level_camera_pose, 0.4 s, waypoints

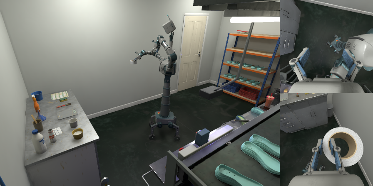R -102 675 2671, -74 64 -21, -26 2 96, 21. L 194 443 2227, -31 90 31, 75 3 66, 96. Base. Camera 1972, 0 43 90, 100 0 0
R474669918426564479474502596021 L549611807469590531575503566096 B500500500

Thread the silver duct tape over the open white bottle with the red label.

R475668917426564479474501596001 L549611806 B595584597
